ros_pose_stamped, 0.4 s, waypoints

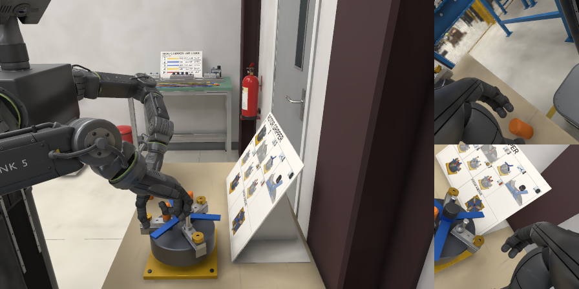R 442 -301 211, 0 0 -100, 91 42 0, 51, tips 13 7 104, 20 71 105, 5 71 105, -8 34 55, -18 33 50. L 323 102 45, 0 0 -100, 27 96 0, 36, tips 12 -14 104, 20 -63 105, 5 -63 105, -8 -34 55, -18 -33 50. Base. Camera 535 -759 542, 1 93 -38, 100 -2 -1
right_pose: {position: {x: 0.4423, y: -0.3010, z: 0.2107}, orientation: {x: 0.539, y: 0.842, z: -0.001, w: 0.001}}
right_gripper: {position: 0.0508}
right_thumb: {thumb_x: 0.0125, thumb_y: 0.0073, thumb_z: 0.1038}
right_index: {index_x: 0.0202, index_y: 0.0705, index_z: 0.1052}
right_middle: {middle_x: 0.0055, middle_y: 0.0707, middle_z: 0.1049}
right_ring: {ring_x: -0.0083, ring_y: 0.0343, ring_z: 0.0553}
right_little: {little_x: -0.0182, little_y: 0.0327, little_z: 0.0503}
left_pose: {position: {x: 0.3229, y: 0.1025, z: 0.0447}, orientation: {x: 0.134, y: 0.991, z: 0.000, w: 0.001}}
left_gripper: {position: 0.0360}
left_thumb: {thumb_x: 0.0123, thumb_y: -0.0145, thumb_z: 0.1041}
left_index: {index_x: 0.0195, index_y: -0.0631, index_z: 0.1055}
left_middle: {middle_x: 0.0053, middle_y: -0.0631, middle_z: 0.1051}
left_ring: {ring_x: -0.0081, ring_y: -0.0337, ring_z: 0.0553}
left_little: {little_x: -0.0176, little_y: -0.0330, little_z: 0.0501}
base: {forward: 0.0000, left: 0.0000, turn_left: 0.000}

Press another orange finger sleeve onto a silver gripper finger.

right_pose: {position: {x: 0.4425, y: -0.3010, z: 0.2106}, orientation: {x: 0.539, y: 0.842, z: -0.001, w: 0.001}}
right_gripper: {position: 0.0511}
right_thumb: {thumb_x: 0.0119, thumb_y: 0.0074, thumb_z: 0.1037}
right_index: {index_x: 0.0202, index_y: 0.0703, index_z: 0.1050}
right_middle: {middle_x: 0.0055, middle_y: 0.0715, middle_z: 0.1044}
right_little: {little_x: -0.0177, little_y: 0.0328, little_z: 0.0498}
left_pose: {position: {x: 0.3213, y: 0.1019, z: 0.0322}, orientation: {x: 0.134, y: 0.991, z: 0.000, w: 0.002}}
left_gripper: {position: 0.0226}
left_thumb: {thumb_x: 0.0124, thumb_y: -0.0197, thumb_z: 0.1041}
left_index: {index_x: 0.0195, index_y: -0.0550, index_z: 0.1055}
left_middle: {middle_x: 0.0053, middle_y: -0.0550, middle_z: 0.1051}
left_little: {little_x: -0.0174, little_y: -0.0330, little_z: 0.0503}
base: {forward: -0.0002, left: 0.0002, turn_left: 0.000}
